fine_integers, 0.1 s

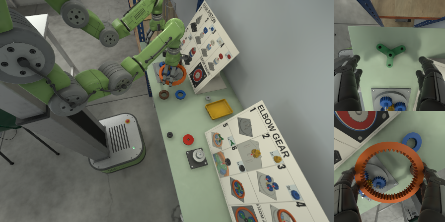R 505 3 81, 0 -1 -100, -63 -78 1, 126, tips 20 -78 144, 18 78 144, -18 78 144, -18 -78 144. L 515 305 57, 0 0 -100, 100 -8 0, 126, tips 18 74 147, 18 -74 147, -18 -74 147, -18 74 147. Base. Camera 288 -533 727, 16 44 -88, 95 -32 1
50473,285,8063,29498,-10481,45,12610,1994,-7811,14388,1842,7805,14408,-1842,7757,14426,-1842,-7767,14412,51518,30486,5682,23079,21305,36,12610,1842,7401,14657,1842,-7406,14654,-1842,-7408,14654,-1842,7407,14654,0,0,0

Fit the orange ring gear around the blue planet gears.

50659,5496,8282,29654,-10385,44,12493,1716,-5164,15098,2042,3805,15208,-1642,3957,15226,-1642,-3767,15213,51529,30503,5662,23077,21304,28,12610,1842,7402,14656,1842,-7410,14652,-1842,-7410,14652,-1842,7410,14652,12,-1,0
